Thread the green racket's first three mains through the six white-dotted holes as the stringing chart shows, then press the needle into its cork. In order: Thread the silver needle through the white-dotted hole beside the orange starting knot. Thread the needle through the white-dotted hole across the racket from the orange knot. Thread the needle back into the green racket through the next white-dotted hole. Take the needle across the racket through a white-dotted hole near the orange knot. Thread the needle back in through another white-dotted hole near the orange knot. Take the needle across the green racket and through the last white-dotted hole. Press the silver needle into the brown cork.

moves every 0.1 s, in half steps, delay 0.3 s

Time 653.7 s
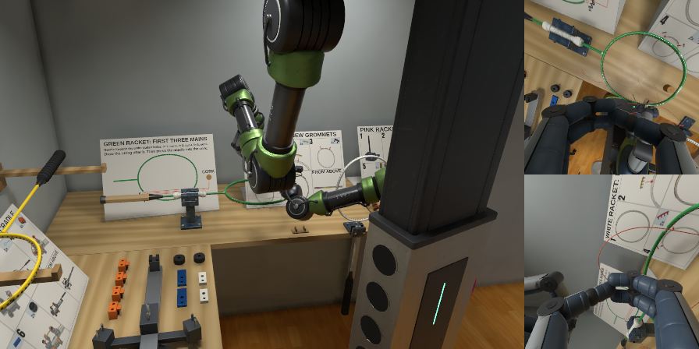C524 R506630562459508591527596504000t500496628i512504630m488505630e606601498 L490621556490599500586509550000t500504628i512497629m488497630e508596472

hold
hold
hold
hold
hold
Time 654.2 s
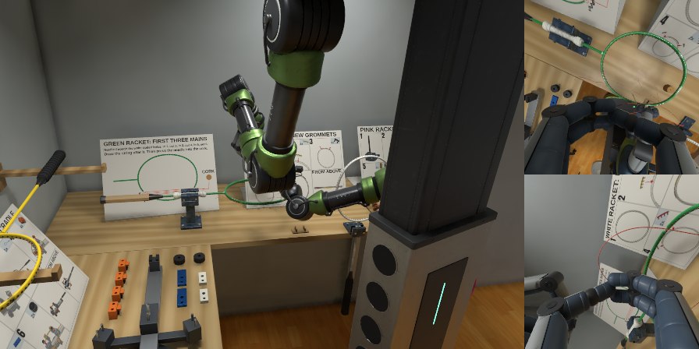C524 R506630562459508591527596504000t500496628i512504630m488505630e606601498 L490621556490599500586509550000t500504628i512497629m488497630e508596472

hold
hold
hold
hold
hold
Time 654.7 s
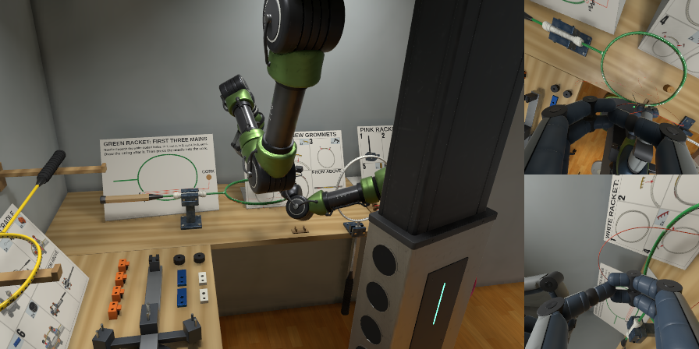C524 R506630562459508591527596504000t500496628i512504630m488505630e606601498 L490621556490599500586509550000t500504628i512497629m488497630e508596472

hold
hold
hold
hold
hold
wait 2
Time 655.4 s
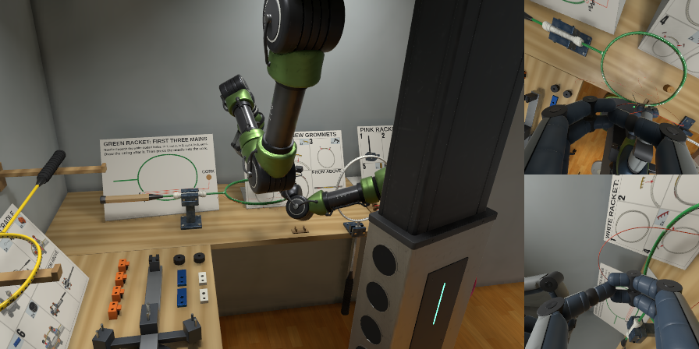C524 R506630562459508591527596504000t500496628i512504630m488505630e606601498 L490621556490599500586509550000t500504628i512497629m488497630e508596472

Lt500500499i500500499m500499499
Lt500511501i500488501m500488501
Lt500522502i500482501m500482501
Lt500519502i500479501m500479501
Lt500515501i500485501m500485501
